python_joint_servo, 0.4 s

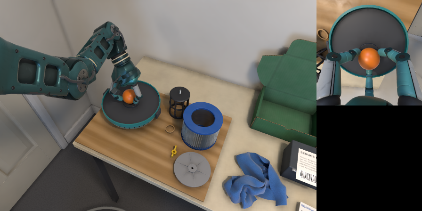R joints -15 33 52 -34 -107 -59, 514 52 111, 0 0 -100, 34 94 0, 50, tips 0 -33 152, 28 16 152, -30 17 152. Torso joints 811. Base. Camera 51 -294 747, 57 28 -78, 43 -90 -1
arm.servo_j([-0.254, 0.579, 0.907, -0.589, -1.874, -1.034])
arm.gripper.move(0.050)
arm.move_thumb(0.000, -0.033, 0.152)
arm.move_index(0.028, 0.016, 0.152)
arm.move_middle(-0.030, 0.017, 0.152)
torso.move(0.811)
base.move(0.000, 0.000, 0.000)

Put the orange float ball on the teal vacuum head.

arm.servo_j([-0.257, 0.586, 0.858, -0.582, -1.839, -1.007])
arm.gripper.move(0.035)
arm.move_thumb(0.000, -0.021, 0.148)
arm.move_index(0.012, 0.008, 0.146)
arm.move_middle(-0.013, 0.008, 0.146)
